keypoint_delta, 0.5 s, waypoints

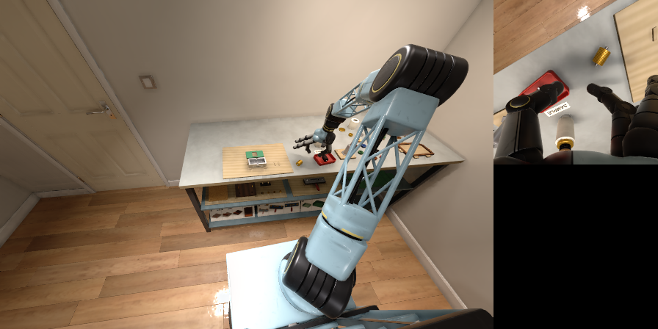R 422 709 735, -8 100 4, -91 -8 40, 42, tips 0 -34 176, 30 123 158, 0 31 178, -30 124 157. Camera 804, 0 75 67, 100 0 0

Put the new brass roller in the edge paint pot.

R427521474479501499515495533t500500500i500502499m500501500r500500500
